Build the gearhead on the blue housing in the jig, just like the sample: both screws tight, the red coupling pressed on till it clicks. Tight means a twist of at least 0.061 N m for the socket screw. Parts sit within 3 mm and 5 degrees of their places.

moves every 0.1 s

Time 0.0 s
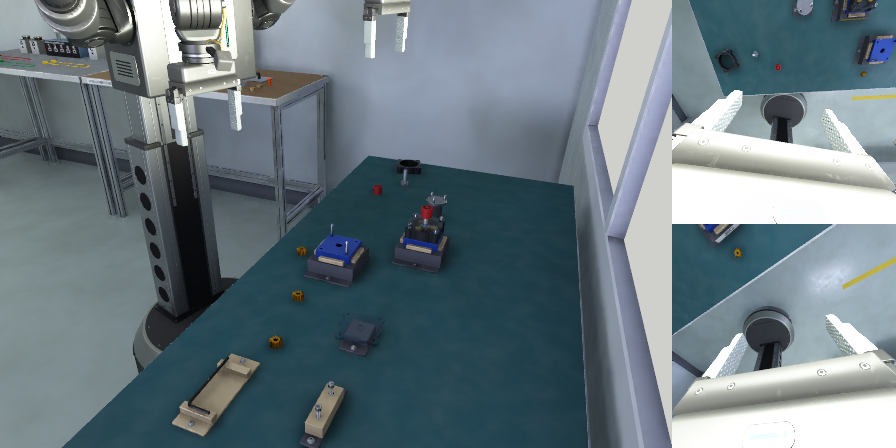C528 R447572462499600499436499423110e389495451 L533545529500600500437500423110e512476588

hold
B500500497
B500500487
B500500474
R498500499 B500500461
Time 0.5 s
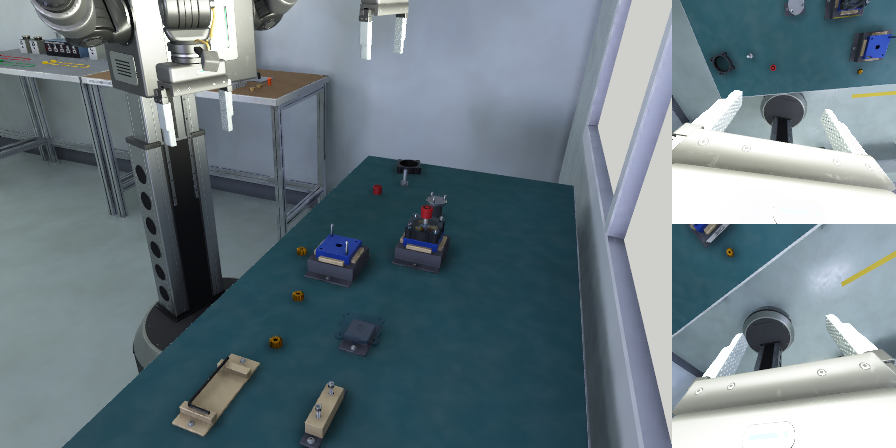C528 R441571460499600499432499426110e384495451 L530545523500600500433500426110e511476584

L497499498 B500500449
R497500499 L497499498 B500500439
B500500431
R498500500 L499500499 B500500425
B500500421
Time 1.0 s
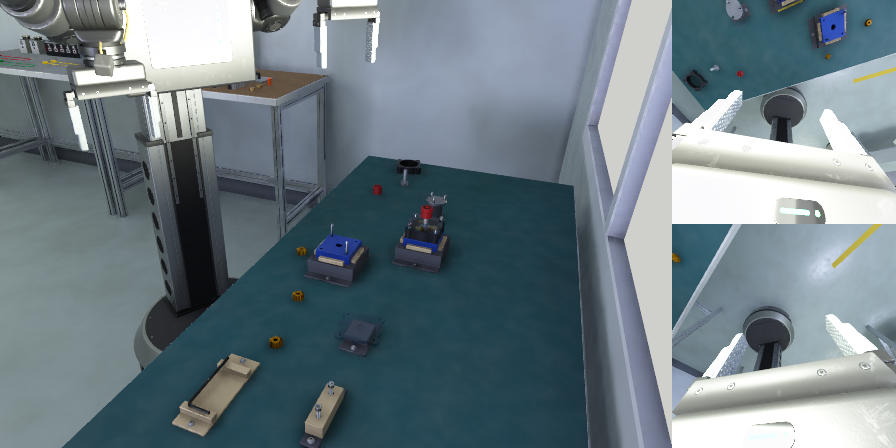C528 R406572452499600500417499444110e351495457 L507545493500600500417500444110e505477558

B500500420
B500500420
B500500423
L500499501 B500500429
R501499501 B500500436
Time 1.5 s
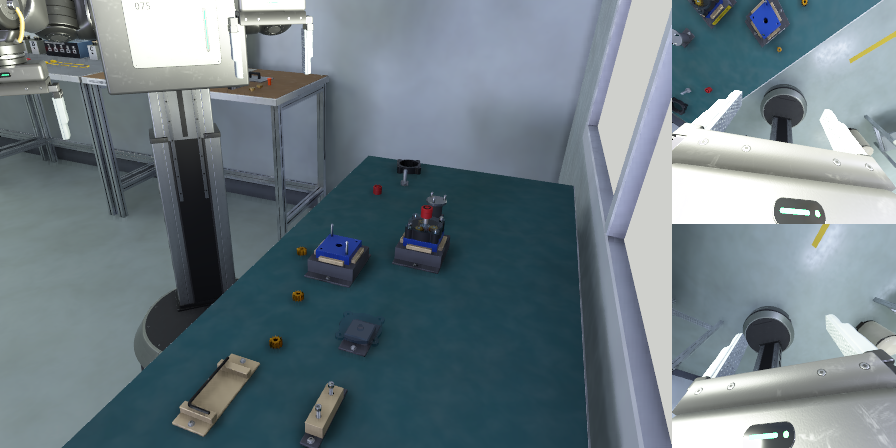C528 R369572454499600500406499467110e314495475 L477545468500600500406500466110e489477529

B500500445
L502500501 B500500456
B500500469
R502500500 L503500501 B500500481
R503500500 B502500493
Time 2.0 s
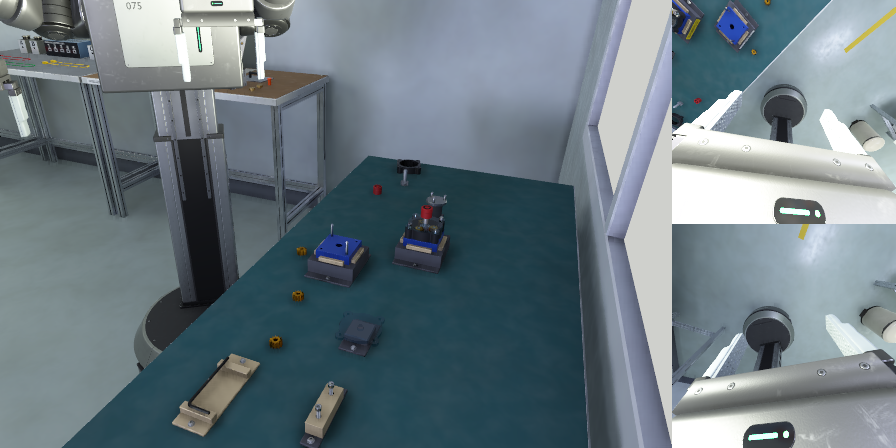C528 R348572459499600500402499481110e297495488 L457545458500600500402500480110e479477516

L503500501 B508500499
B518500501
B529500501
B540500500
B549500500
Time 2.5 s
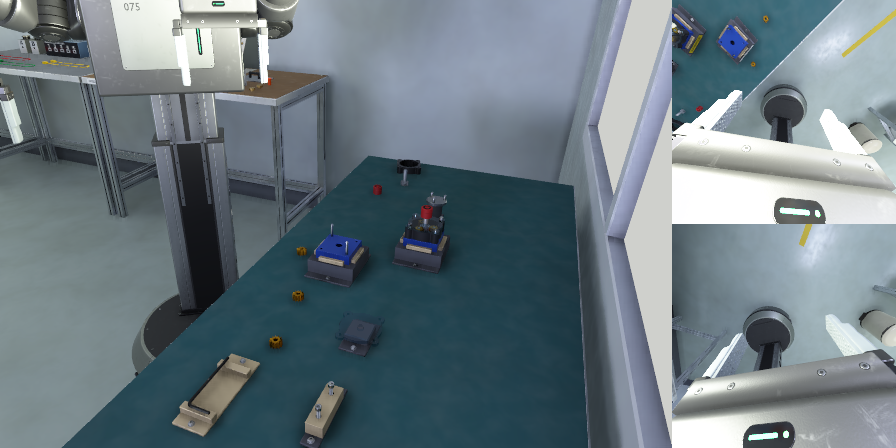C528 R352571446499600500402499481110e299495477 L461545445500600500402500480110e481476505

R501501497 B556500500
B562500500
B566500500
B568500500
B567500500
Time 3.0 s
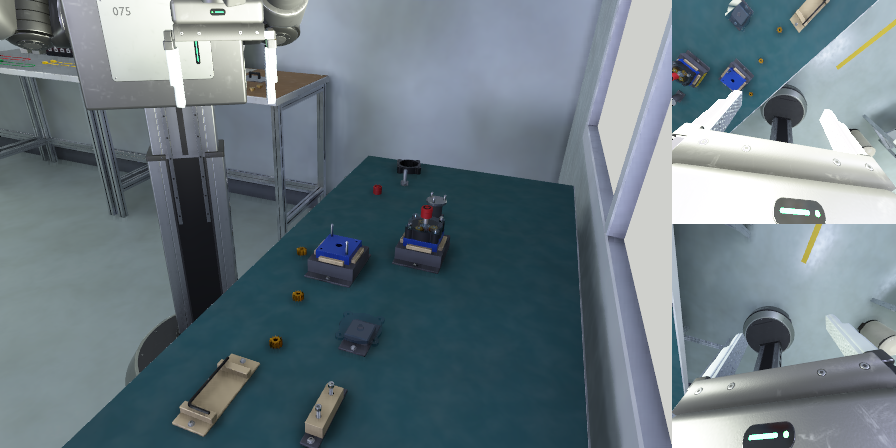C528 R359572414499600500402499481110e306495445 L467545412500600500402500480110e488476474

B564500499
B561500499
B555500499
B547500500
B537500500
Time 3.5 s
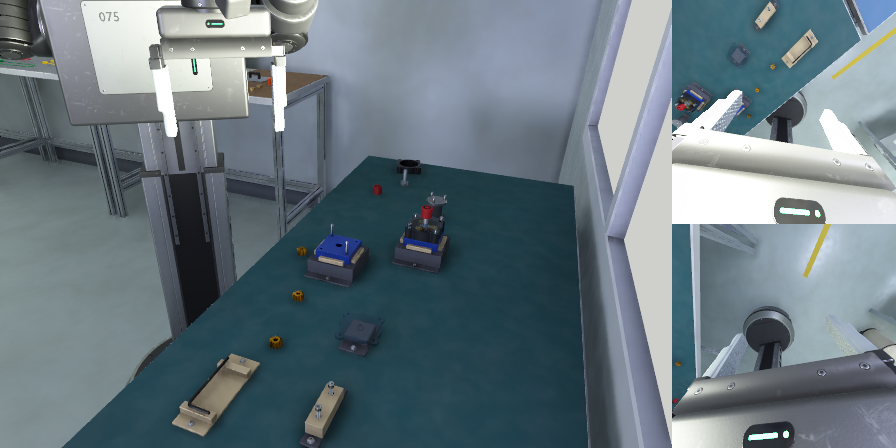C528 R364572385499600500402499481110e311495416 L473545383500600500402500480110e493477444

B527500500
B516500500
B506500502
B501500508
B499500519
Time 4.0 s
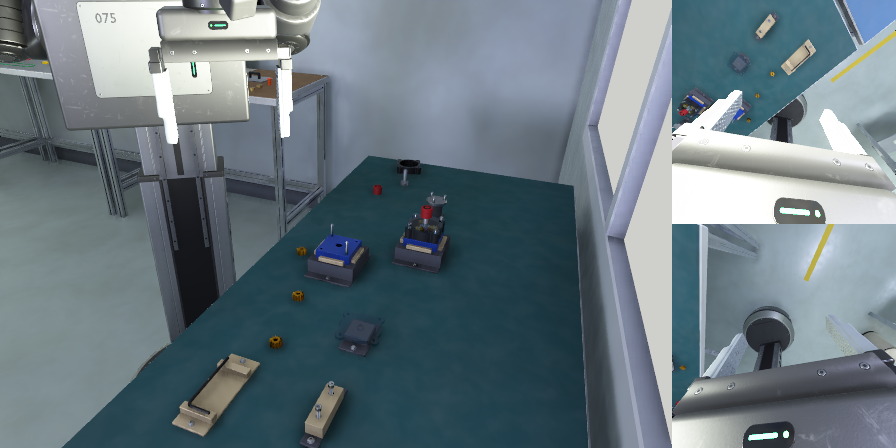C528 R366571380499600500402499480110e314495408 L475545379500600500402500479110e495477437

B499500531
L503501499 B500500542
R503500499 L504501500 B500500551
B500500560
R502499501 B500500568
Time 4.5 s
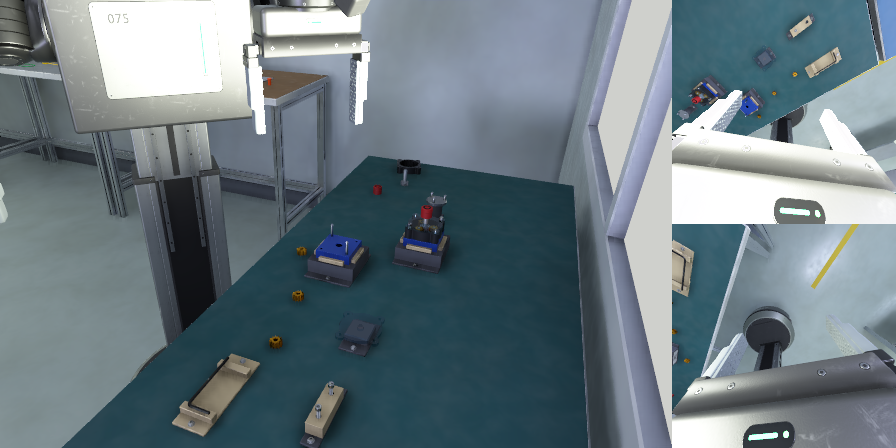C528 R392572374499600500407499463110e332495394 L499545393500600500407500462110e507476452

L500499502 B500500575
B500500579
R501500500 L502500501 B500500582
B500500583
B500500583
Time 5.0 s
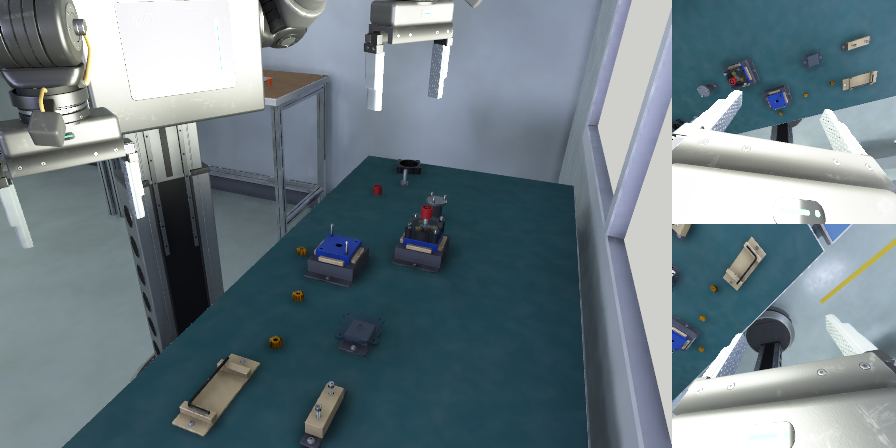C528 R435572374499600500422499438110e371495377 L532545424500600500422500437110e523476482

L499499501 B500500581
B500500576
B500500571
B500500564
L499500499 B500500557
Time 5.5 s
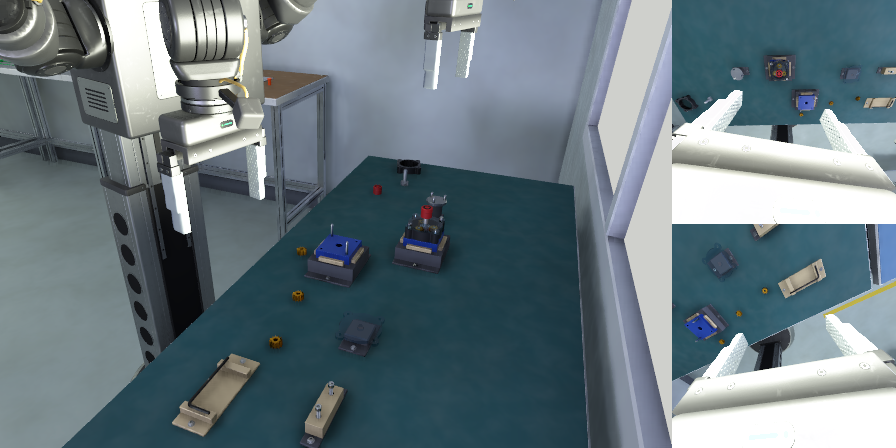C528 R471572386499600499440499420110e410495372 L552545458500600500441500419110e528476513

L499500499 B500500547
R498500500 B500500537
R498500499 B500500525
L498499498 B500500514
R498500498
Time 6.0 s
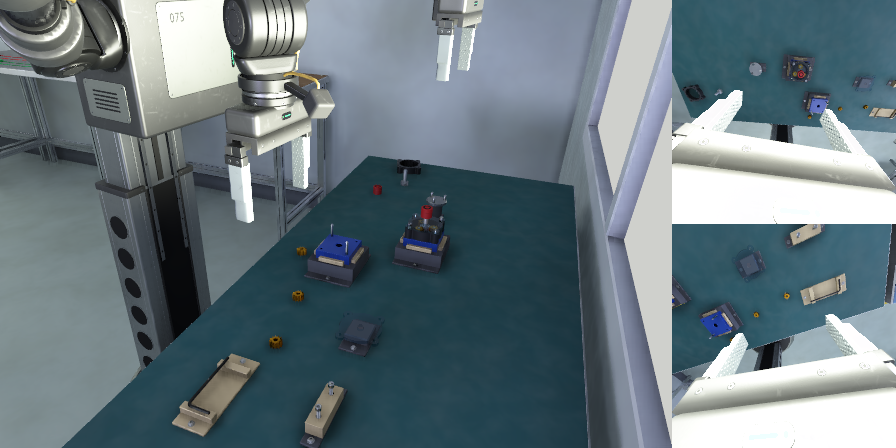C528 R484571392499600499449499414110e427495372 L558545472500600500449500414110e528477527

hold
hold
L500500500
hold
hold
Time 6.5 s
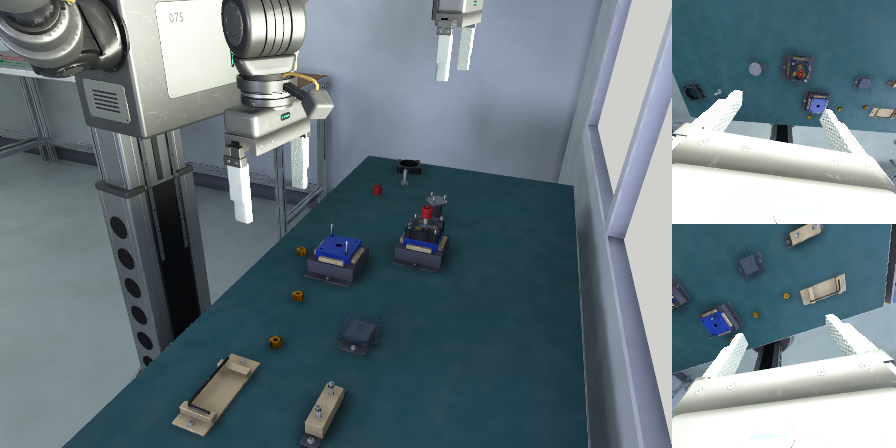C528 R483572392500600499449499414110e427495372 L557545472500600500449500414110e528477526

hold
hold
L500496500500500500460
L500493501500500500460
L501494503500502500460e495492502
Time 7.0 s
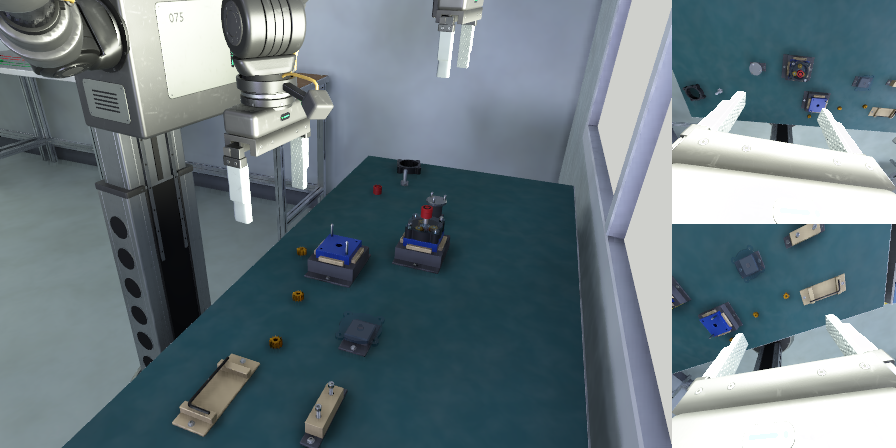C528 R483572392500600499448499414110e427495372 L557544472500600500449500414102e527476526

L501501506500505500464e498492507
L502516511500508500500e505496516
L503529515500510500500e514504521
L504541518500512500500e520512524
L505546519500513500500e523518523
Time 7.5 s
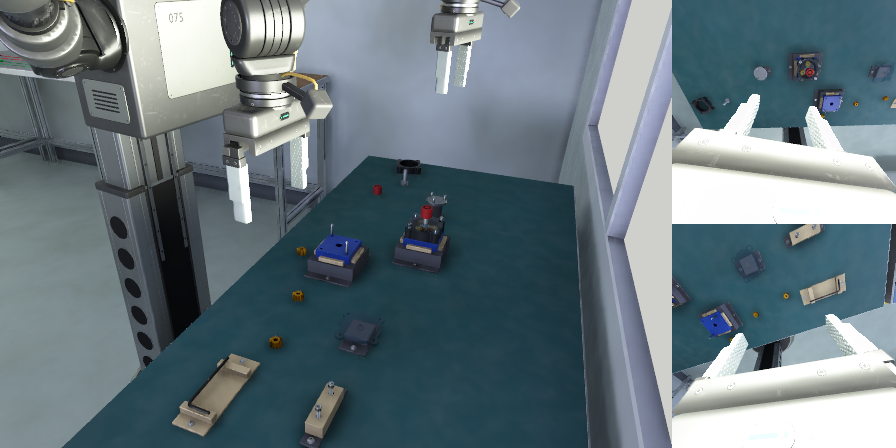C528 R483572392500600499448499414110e427495372 L559555478500600500436500423066e531476533

L504549519500514500500
L504548518500515500500
L503547518500514500500
L503548518500514500500
L504548518500514500500
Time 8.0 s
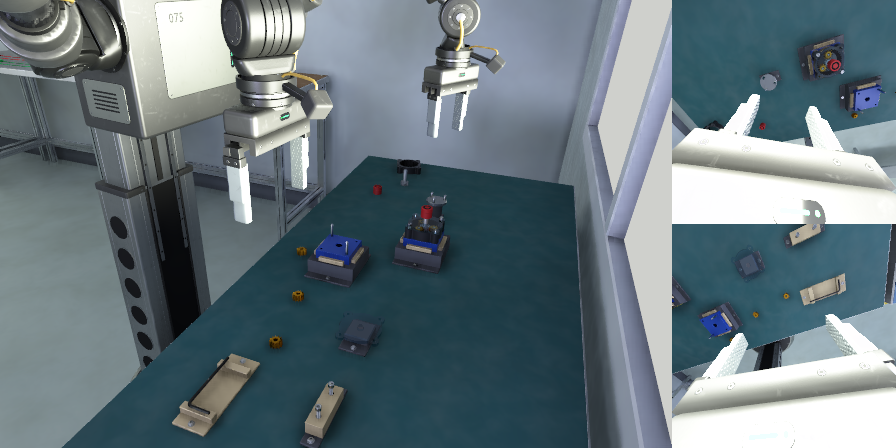C528 R483572392500600499448499414110e427495372 L560579487500600501420500440066e541487542

L505548517499514500500
L505548518499514500500
L504547519500514500500e516534514
L504544518500513500500
L504539516500511500500
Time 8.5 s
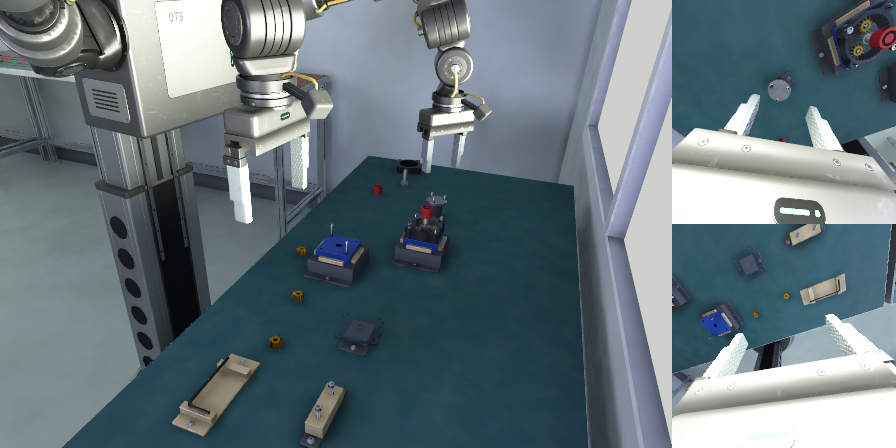C528 R483572392500600499448499414110e427495372 L563601495500600500408500460066e548502548

L502529511500508500500
L501519507500506500500
L500509503
hold
hold
hold
